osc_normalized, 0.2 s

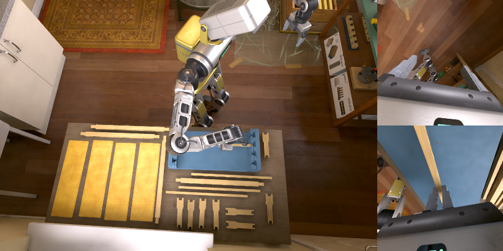R 301 -315 67, -22 -13 -97, 51 -86 0, 11. L 329 360 250, 0 0 -100, 87 -50 0, 110. Base. Camera 378 -642 1293, -22 25 -94, 83 55 -5

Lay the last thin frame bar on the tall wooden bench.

[0.002, -0.001, 0.228, 0.000, 0.000, 0.000, 1.00, 0.000, 0.000, 0.000, 0.000, 0.000, 0.000, -1.00, 0.000, 0.000, 0.000]
